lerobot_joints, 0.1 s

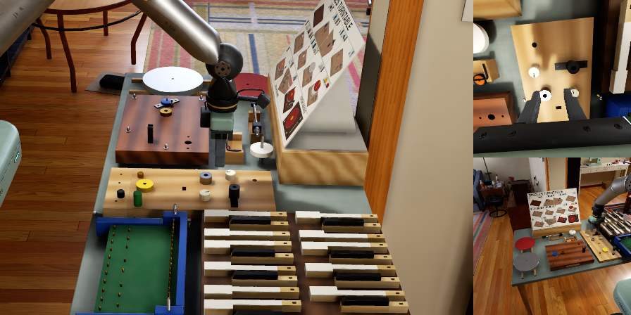R joints -23 41 -21 94 19 49 -5, 592 82 865, -1 0 -100, 0 -100 0, 38. Torso joints 484. Base. Camera 544 -1274 1673, 5 86 -51, 100 -3 5
{"j1.pos": -23.4, "j2.pos": 41.0, "j3.pos": -21.4, "j4.pos": 93.7, "j5.pos": 18.8, "j6.pos": 49.1, "j7.pos": -5.5, "grip.pos": 35, "t1.pos": 484.5, "forward.pos": 0.0, "left.pos": 0.0, "turn_left.pos": 0.0}

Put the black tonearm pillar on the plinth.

{"j1.pos": -19.4, "j2.pos": 44.9, "j3.pos": -20.6, "j4.pos": 88.7, "j5.pos": 19.2, "j6.pos": 49.9, "j7.pos": -8.0, "grip.pos": 35, "t1.pos": 484.4, "forward.pos": 0.0, "left.pos": 0.0, "turn_left.pos": 0.0}
